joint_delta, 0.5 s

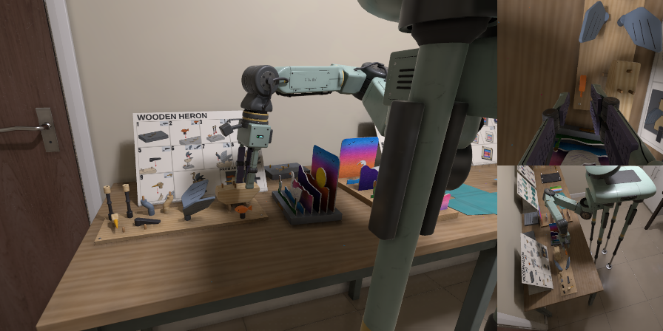R joints 24 110 -75 130 -67 81 7, 464 275 124, -1 13 -99, 98 19 2, 30. Torso joints 617. Base. Camera -156 398 364, 93 -19 -31, -20 -98 1

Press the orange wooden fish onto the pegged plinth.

R493481428525437443573500 T501 B500500500
